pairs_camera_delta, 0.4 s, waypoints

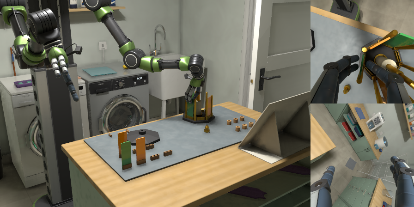R -271 -57 1043, 41 78 -47, -7 -49 -87, 126, tips 0 -75 146, 12 74 147, -12 74 147. L 199 -20 1858, -25 88 41, 66 -15 73, 16, tips 0 18 145, 12 -16 147, -12 -15 146. Base. Camera 1573, -2 -95 -32

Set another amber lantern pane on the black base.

R: position x=+0 y=+0 z=+0 index index_x=+0 index_y=+0 index_z=+0 middle middle_x=+0 middle_y=+0 middle_z=+0 | L: position x=+0 y=-2 z=-1 grip=+6 thumb thumb_x=+0 thumb_y=+2 thumb_z=+1 index index_x=+0 index_y=-4 index_z=+0 middle middle_x=+0 middle_y=-3 middle_z=+0 | base forward=+0 left=+0 turn_left=+0.0
